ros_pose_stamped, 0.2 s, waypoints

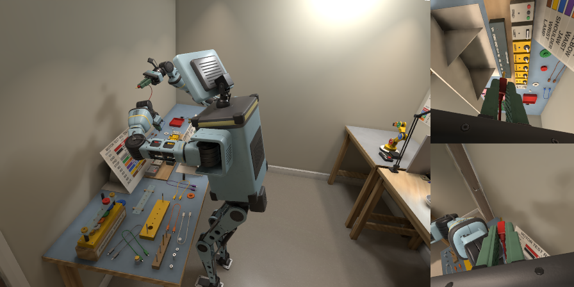R 563 -30 586, 23 90 -36, 96 -27 -4, 11. L 499 -85 313, -5 -53 -85, 99 -13 2, 11. Base. Camera -261 1066 995, 27 -83 -49, -93 -35 8
right_pose: {position: {x: 0.5633, y: -0.0304, z: 0.5855}, orientation: {x: -0.662, y: -0.490, z: -0.441, w: 0.357}}
right_gripper: {position: 0.0110}
left_pose: {position: {x: 0.4985, y: -0.0847, z: 0.3131}, orientation: {x: 0.724, y: 0.632, z: -0.202, w: 0.190}}
left_gripper: {position: 0.0110}
base: {forward: 0.0000, left: 0.0000, turn_left: 0.000}

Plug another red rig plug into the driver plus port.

right_pose: {position: {x: 0.5590, y: -0.0540, z: 0.5290}, orientation: {x: -0.678, y: -0.489, z: -0.431, w: 0.338}}
right_gripper: {position: 0.0004}
left_pose: {position: {x: 0.4719, y: -0.1038, z: 0.2781}, orientation: {x: 0.753, y: 0.597, z: -0.212, w: 0.176}}
left_gripper: {position: 0.0001}
base: {forward: -0.0001, left: 0.0001, turn_left: 0.000}
